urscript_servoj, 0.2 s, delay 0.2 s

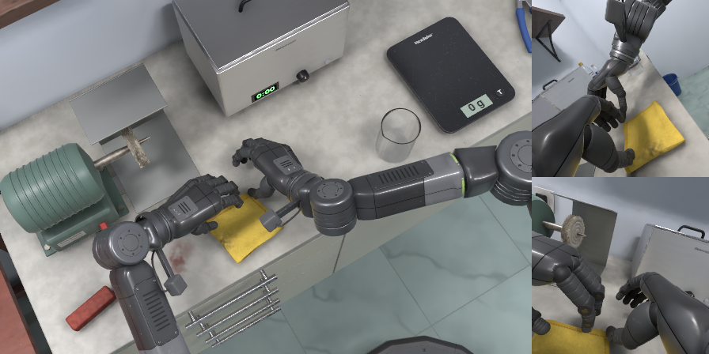R joints 89 5 -90 79 -152 62 -77, 628 135 37, 33 39 -86, 94 -12 31, 46, tips 15 17 125, 21 77 126, 4 78 125, -12 78 122, -27 80 110. L joints 65 34 -30 63 101 -88 -62, 586 206 39, 3 -37 -93, -18 91 -37, 45, tips 15 -17 124, 21 -77 126, 4 -76 126, -13 -76 122, -27 -78 109. Torso joints 237. Camera 244 265 1103, 32 -14 -94, -50 -87 -4
servoj([1.5573, 0.0793, -1.5706, 1.3781, -2.6607, 1.0869, -1.3515]) # right
rq_move(134) # right
set_thumb([0.015, 0.017, 0.125]) # right
set_index([0.021, 0.077, 0.126]) # right
set_middle([0.004, 0.078, 0.125]) # right
set_ring([-0.012, 0.078, 0.122]) # right
set_little([-0.027, 0.080, 0.110]) # right
servoj([1.1372, 0.5888, -0.5243, 1.0991, 1.7673, -1.5281, -1.0767]) # left
rq_move(137) # left
set_thumb([0.015, -0.017, 0.124]) # left
set_index([0.021, -0.077, 0.126]) # left
set_middle([0.004, -0.076, 0.126]) # left
set_ring([-0.013, -0.076, 0.122]) # left
set_little([-0.027, -0.078, 0.109]) # left
set_torso([0.237])

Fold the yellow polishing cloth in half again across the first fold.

servoj([1.5283, 0.0698, -1.5844, 1.3701, -2.7123, 1.1100, -1.2924]) # right
rq_move(133) # right
set_thumb([0.015, 0.016, 0.125]) # right
servoj([1.1175, 0.5830, -0.5241, 1.0887, 1.7614, -1.5172, -1.0994]) # left
rq_move(147) # left
set_thumb([0.015, -0.018, 0.124]) # left
set_index([0.020, -0.076, 0.125]) # left
set_middle([0.004, -0.075, 0.126]) # left
set_ring([-0.013, -0.077, 0.122]) # left
